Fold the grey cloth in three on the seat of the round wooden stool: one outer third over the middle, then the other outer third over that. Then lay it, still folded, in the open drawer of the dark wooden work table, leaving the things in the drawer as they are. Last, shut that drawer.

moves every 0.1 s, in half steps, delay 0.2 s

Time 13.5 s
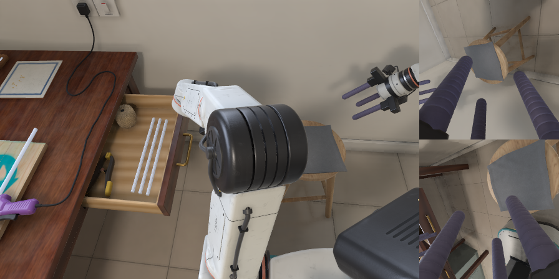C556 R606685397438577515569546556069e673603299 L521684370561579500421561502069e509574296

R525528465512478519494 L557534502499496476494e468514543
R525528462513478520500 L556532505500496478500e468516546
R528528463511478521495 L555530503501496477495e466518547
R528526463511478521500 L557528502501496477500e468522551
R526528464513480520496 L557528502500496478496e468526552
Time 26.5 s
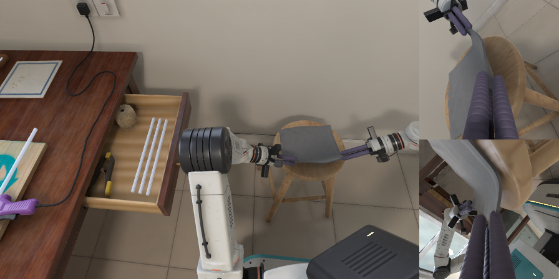C556 R610738384409542495542591502009e686663304 L567738382590543505484545412009e490628328

R497494515470514498500 L498494517468484499500
R498494517470516498500 L497494515468484499500
R498496517469516496500 L498494517470486498500
R499496516470514498500 L499496516470486498500
R497498515468514499500 L499498516470486498500e504510512
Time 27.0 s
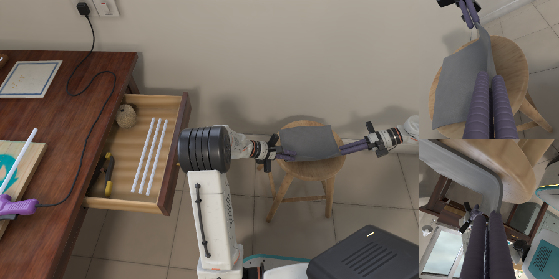C556 R610737390410543495542584465009e681660308 L566737387590543505499513401009e489629329

R498500517468516499500 L498498517470484498500e506510512
R498498517470516498500 L498498517470484498500e502510512
R498498517470514498500 L498498517470484498500e500512513
R497500515470514498500 L498500517467486497500e500514513
R499500516470516498500 L498500517467486497500
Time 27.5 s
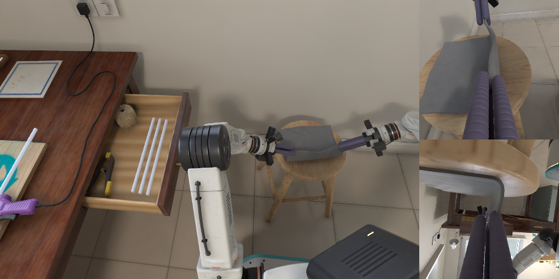C556 R610737394410542495536568436009e676660313 L566737392590543505513483402009e489631331

R498500514468516499500 L499502516470486498500
R498502514468514499500 L499502516470484499500
R498504514470514498500 L497504515470484498500
R498502514470516498500 L496504513470484498500
R498504514470516498500 L497506513468486499500e507514514
